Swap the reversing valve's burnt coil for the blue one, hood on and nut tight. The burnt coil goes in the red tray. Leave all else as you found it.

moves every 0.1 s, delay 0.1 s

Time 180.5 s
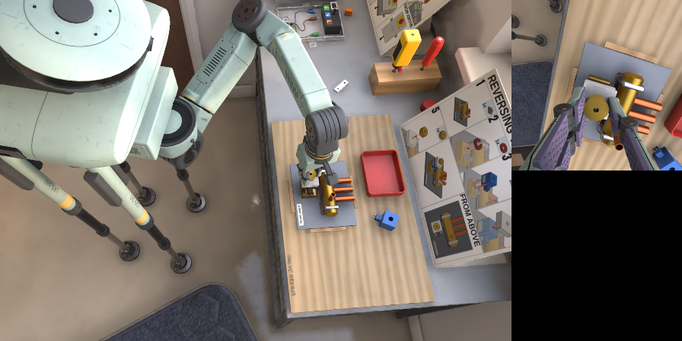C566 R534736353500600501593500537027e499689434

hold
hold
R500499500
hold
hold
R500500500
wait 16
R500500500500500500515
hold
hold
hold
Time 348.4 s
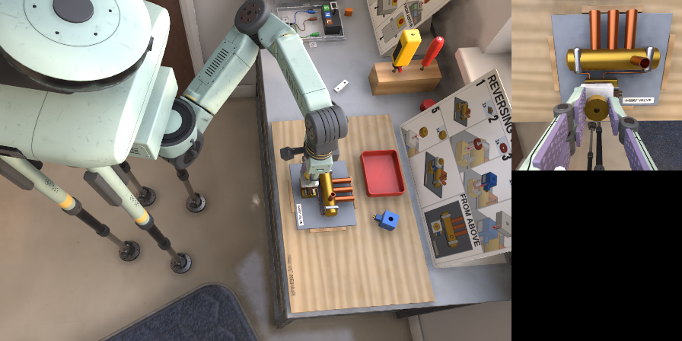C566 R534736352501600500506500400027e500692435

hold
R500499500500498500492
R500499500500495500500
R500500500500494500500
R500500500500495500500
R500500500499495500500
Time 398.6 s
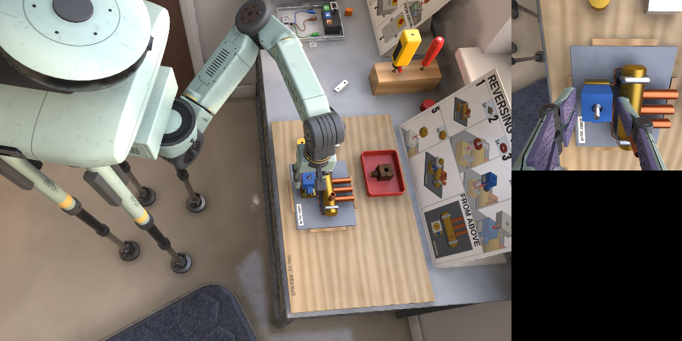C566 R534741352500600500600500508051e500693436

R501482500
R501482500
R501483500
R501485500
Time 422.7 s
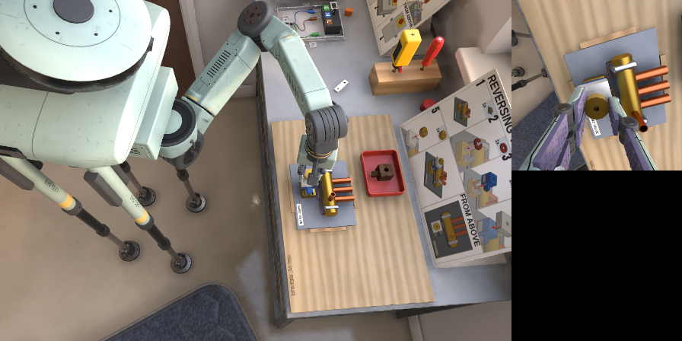C566 R534735353500600500597500477027e502695435

R499501500500513500500
R500501500500513500500
R500500500500513500500
R499500500500514500500
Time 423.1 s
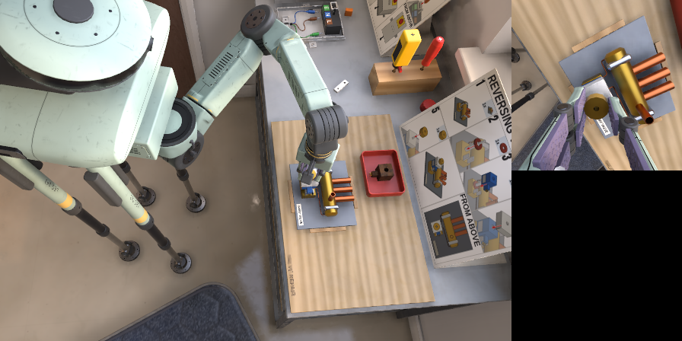C566 R534735353500600500591500459027e504698434

R499501500500514500500e498498500
R499501500500514500500e494490501
R499501500500513500500
R499501500500513500500
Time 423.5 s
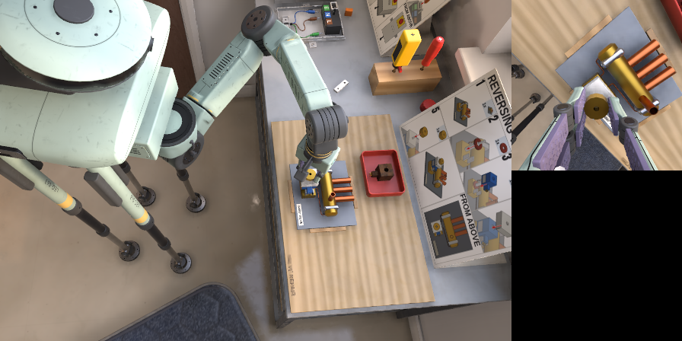C566 R534735353501600500581500442027e504697435

R499501500500513501500
R499500500500513501500
R499500500500513500500e502504499
R499500500500513500500e498496500
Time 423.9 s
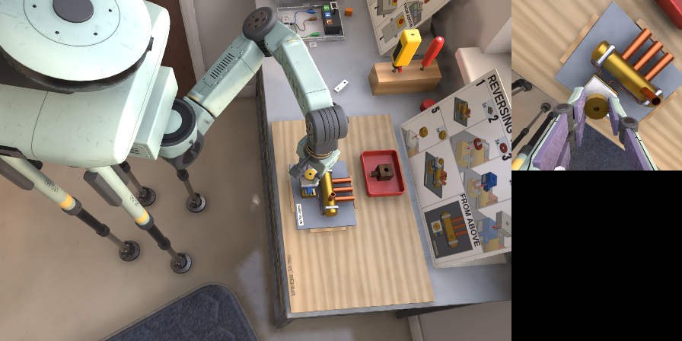C566 R534735352500600500571500429027e505699434

R499500500500514500500e494490500
R499500500500514501500
R499500500500513501500
R499500500500513500500
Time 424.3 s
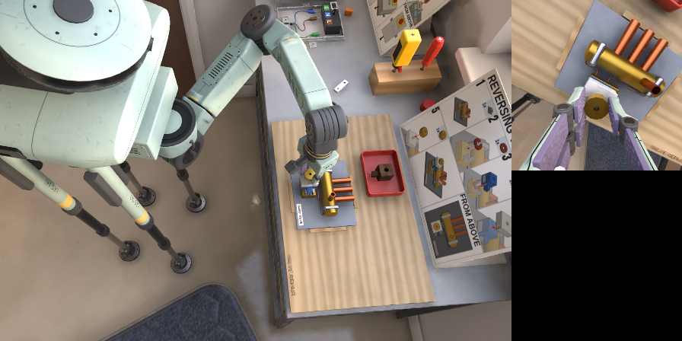C566 R534735352500600500554500416027e504698434

R499501500500513500500e502503500
R499501500500514500500e498495500
R499501500500514500500e494490501
R499501500500513501500
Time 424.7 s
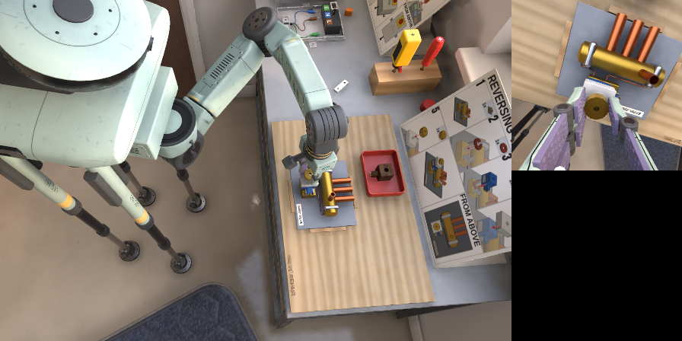C566 R534735352501600500537500407027e504698435

R499501500501513501500
R499501501501513500500
R499501501500513500500
R499500501500513500500e502504500
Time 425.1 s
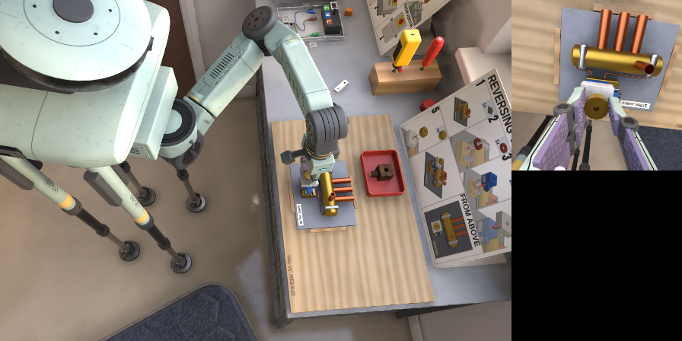C566 R534735352500600500518500402027e505698434

R499500500500514501500e497496500
R499500501500514501500e494490501
R499500501500513500500
R499501501500513500500
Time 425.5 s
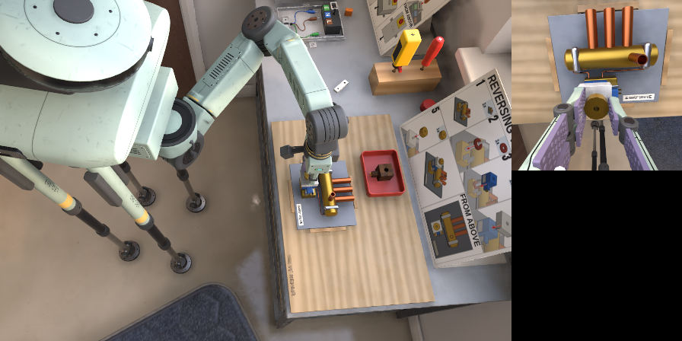C566 R534735352500600500499500400027e504698434

R500501501501513500500
R500500501501513501500e502504499
R500500501500513501500e497496500
R500500501500514500500e493490501
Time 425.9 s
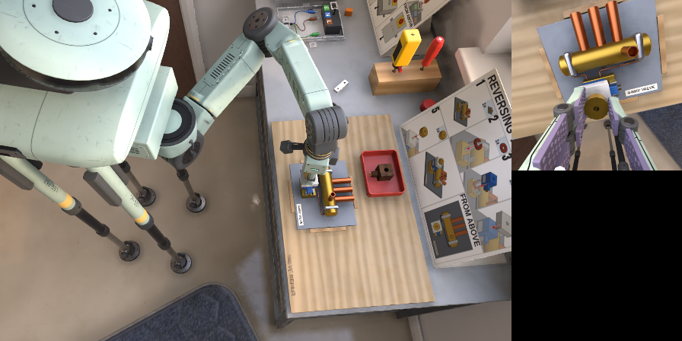C566 R534735352500600500480500402027e505699434

R500500501500513500500
R499500501500513500500
R499500501501513500500
R499500501501514500500
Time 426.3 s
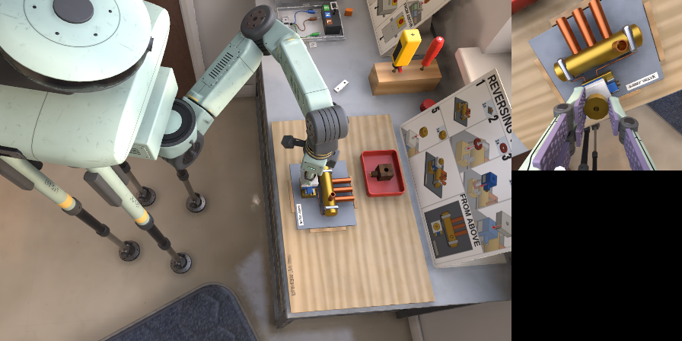C566 R534735352500600500462500407027e504698434

R500500501500513500500e502504500
R500500501500513500500e497496501
R500500501500513500500e494490501
R500500501501514500500
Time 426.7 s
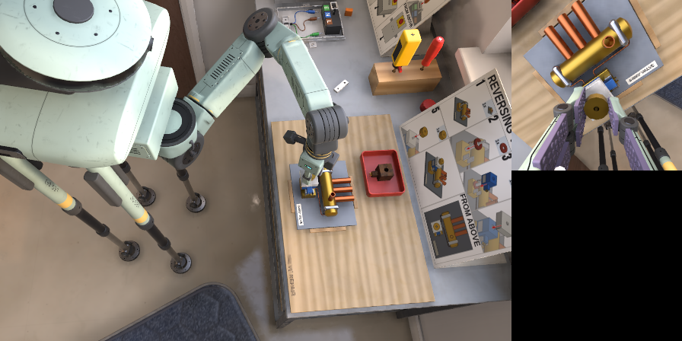C566 R534735352500600500445500416027e505699434

R500500501501513500500
R500500501500508500500
hold
hold
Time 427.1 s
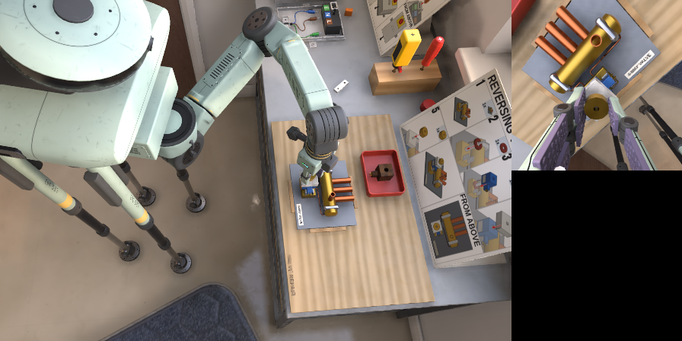C566 R534735352500600500432500427027e505699434

R500500501500500500515
R500500501500500500513
hold
hold
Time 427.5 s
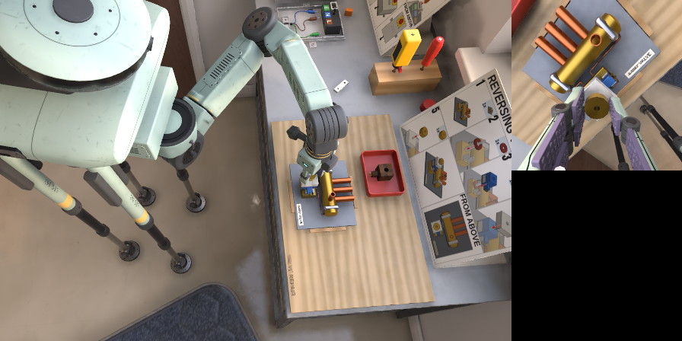C566 R534735353500600500432500427034e505699435

R500500500500497500500
R500500500500483500500e493487500
R500500500500468500500
R500500500500460500500
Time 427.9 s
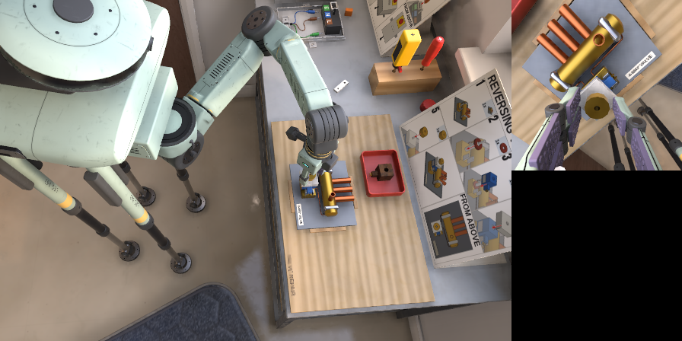C566 R534735353500600500439500421041e503697435

R500500501500458500500
R500500500500458500500e494492499
R499500500500457500500e497497500
R500500500500458500500e501502500
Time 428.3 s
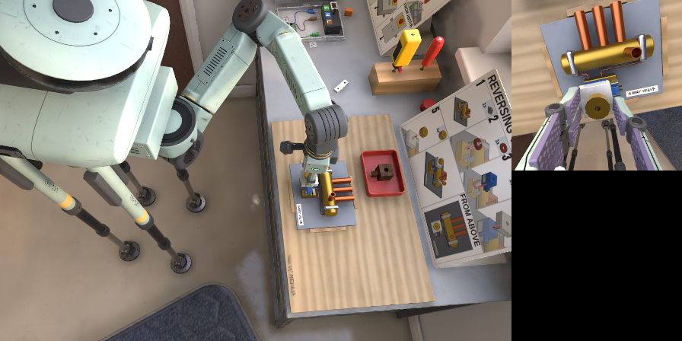C566 R534735353500600500494500400041e499690434

R500500500500458500500e498497500
R500501500499458500500e500501501
R500500500500458500500e499498501
R500500500500458500500e501501500
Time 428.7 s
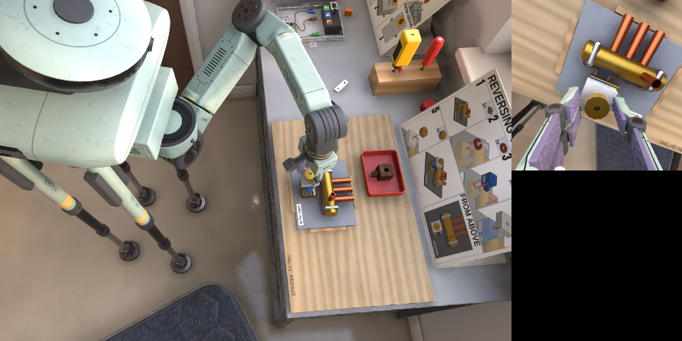C566 R534735353500600500553500415041e499690435

R500500500500458500500e499498499
R500500500500458500500e500502500
R500500500500457500500e502504500
R500500500500458500500e501503501
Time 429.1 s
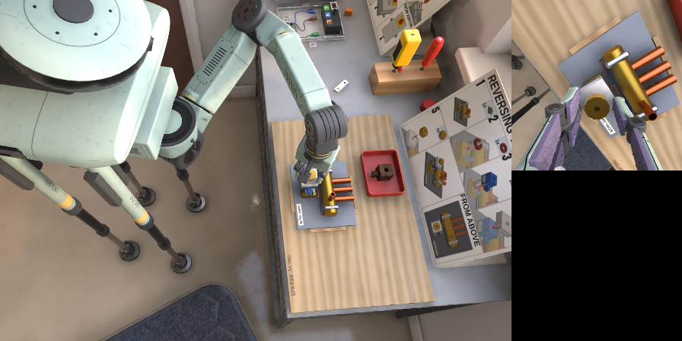C566 R534735353500600500592500460041e499689434

R501500500500458500500e501501501
R500500500500458500500e499498500
R500500500500458500500e500500501
R500500501500457500500e498498500
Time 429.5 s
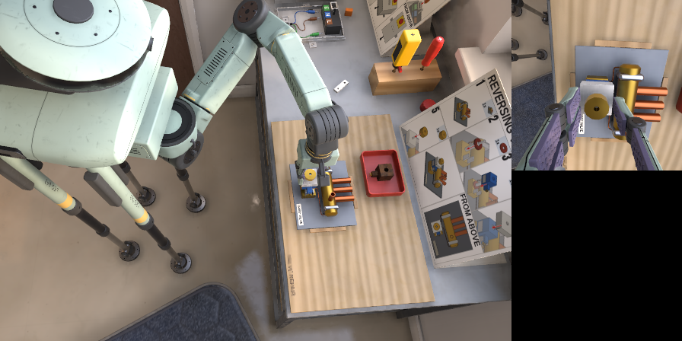C566 R534735352500600500598500520041e499690434

R500500500500457500500e500500500
R500500500500457500500e499499500
R500500500500458500500e501500500
R500500500500457500500e499498500
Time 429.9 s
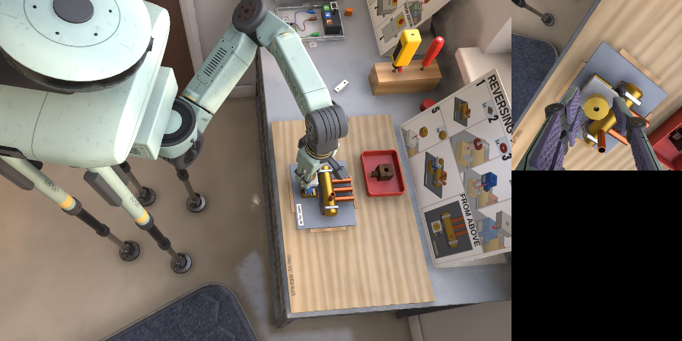C566 R534735353500600500569500572041e499690434

R500500499500460500500e499498500
R500500500500475500500
R500500500
hold
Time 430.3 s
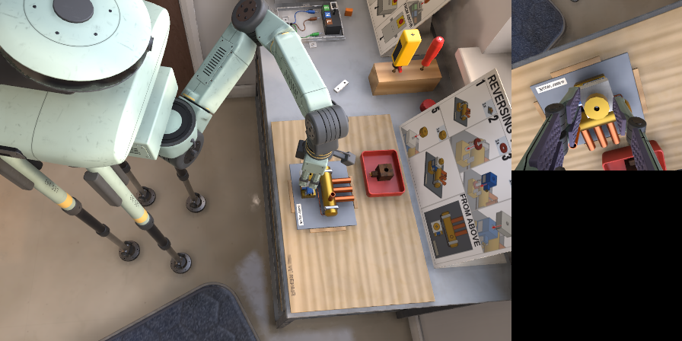C566 R534735352500600500523500597041e498689434

hold
R499500499500500500481
hold
hold
hold
